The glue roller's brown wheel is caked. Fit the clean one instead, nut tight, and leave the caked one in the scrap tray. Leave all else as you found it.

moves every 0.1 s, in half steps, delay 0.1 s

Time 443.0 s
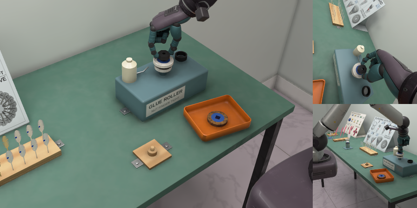C542 R511663482500600499400500509014t508527625i523566625m507545570r490542561l478541555e583562426

Rt512514496i494486496
Rt510515496i497486496
Rt504499500i497501500
Rt502496500i499504500
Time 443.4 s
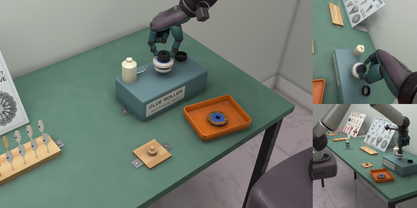C542 R511663482500600499400500510017t516525625i515568625m507545570r490542561l478541555e584562426

Rt501495500
Rt496497500i505502500
Rt487501500i512499500
Rt482506500i517494500
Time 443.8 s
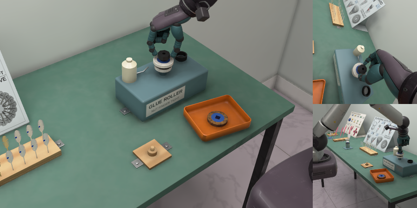C542 R511663482500600499400500509023t514520625i517571625m507545570r490542561l478541555e583562425

Rt484509500i515492500
Rt493510499i507491499
Rt503512499i497489498
Rt510514499i492486497
